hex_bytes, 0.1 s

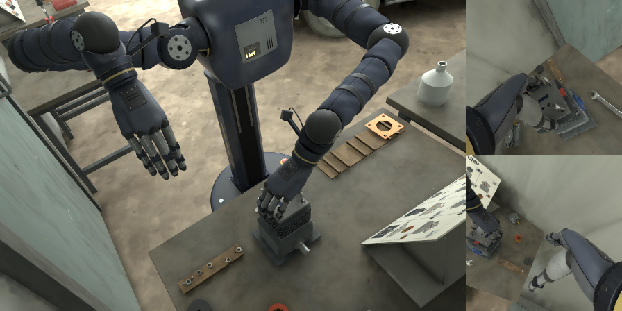R -201 450 444, 0 100 0, 52 0 -85, 96, tips 15 -12 123, 21 106 124, 4 106 125, -13 107 122, -28 104 102. L 4 717 484, -1 100 1, 85 0 52, 83, tips 15 3 125, 21 -95 126, 4 -96 125, -12 -95 121, -27 -93 108. Base. Camera 894, -12 74 66, 99 16 0

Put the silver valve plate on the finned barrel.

80080080080080080000080080080080080080080080080080080080080080080080080080080080080024F8018497F98007D37FA8017E17FF8007E1800800800800800800800
